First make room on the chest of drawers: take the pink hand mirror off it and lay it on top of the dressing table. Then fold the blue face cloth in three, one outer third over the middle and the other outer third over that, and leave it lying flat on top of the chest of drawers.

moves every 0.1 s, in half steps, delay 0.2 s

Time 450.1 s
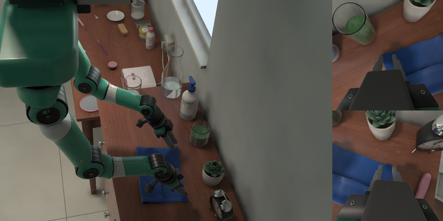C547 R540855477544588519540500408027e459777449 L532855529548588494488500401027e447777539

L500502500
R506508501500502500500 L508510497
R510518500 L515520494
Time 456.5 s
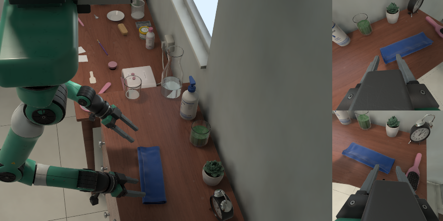C547 R499838466566566534546500411049e403772440 L491838527573566484479500402050e391773549

done
